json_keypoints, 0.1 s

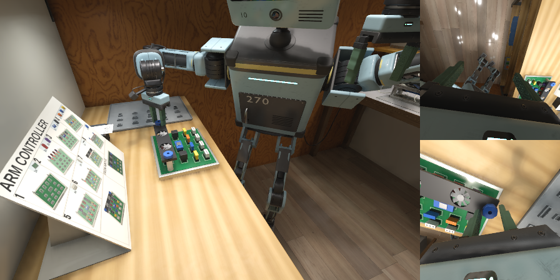R 314 -415 896, -1 0 -100, -22 -97 1, 40. L 354 241 1160, 0 0 -100, 52 -86 0, 110. Base. Camera 938 73 1293, -78 -32 -54, -38 92 0
{"right": {"points": [315.0, -414.5, 1016.2, 320.7, -385.7, 896.0, 307.3, -444.2, 896.4]}, "left": {"points": [354.4, 241.4, 1279.9, 387.9, 185.7, 1159.9, 320.6, 296.9, 1159.9]}, "base": [0.0, 0.0, 0.000]}

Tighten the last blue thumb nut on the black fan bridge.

{"right": {"points": [314.7, -414.0, 1016.6, 310.1, -395.1, 896.5, 317.9, -434.4, 896.7]}, "left": {"points": [354.6, 241.3, 1279.7, 388.1, 185.6, 1159.7, 320.9, 296.8, 1159.7]}}
